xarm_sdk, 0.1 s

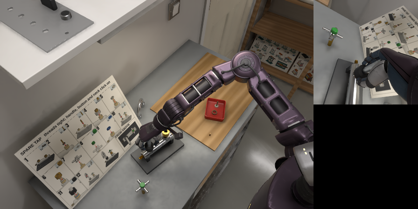R 517 26 98, 0 0 -100, 58 81 0, 35, tips 13 15 104, 20 63 105, 5 63 105, -8 34 56, -18 33 50. Base. Camera 193 365 965, 39 -47 -79, -78 -63 -1
arm.set_servo_cartesian([516.7, 25.9, 98.2, 179.9, -0.1, 144.3])
arm.set_gripper_position(368)
arm.move_thumb(12.7, 15.3, 104.4)
arm.move_index(19.9, 62.6, 105.3)
arm.move_middle(4.9, 63.0, 105.4)
arm.move_ring(-8.1, 34.0, 55.7)
arm.move_little(-18.3, 33.1, 50.4)
base.move(0.0, 0.0, 0.0)

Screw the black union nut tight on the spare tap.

arm.set_servo_cartesian([517.3, 26.2, 99.0, 180.0, 0.2, 141.9])
arm.set_gripper_position(231)
arm.move_thumb(13.2, 23.3, 103.3)
arm.move_index(19.4, 57.8, 104.8)
arm.move_middle(4.9, 58.1, 104.4)
arm.move_ring(-8.8, 33.9, 55.1)
arm.move_little(-17.7, 33.1, 49.4)
